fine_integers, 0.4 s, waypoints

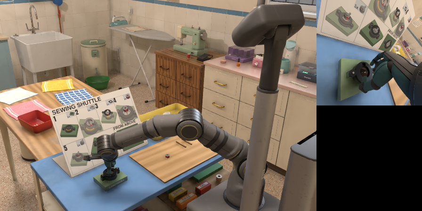R 498 304 50, 0 0 -100, 74 -68 0, 24, tips 13 14 91, 14 65 92, 5 36 62. Base. Camera -454 842 833, 70 -58 -41, -64 -77 0
49848,30433,4961,-28742,-12633,33,2372,1345,1418,9086,1353,6486,9183,523,3615,6193,0,0,0

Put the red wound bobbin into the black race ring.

49294,23665,7895,-28767,-12570,9,1832,1344,1643,8987,1353,6164,9139,524,3617,6205,11,-22,0
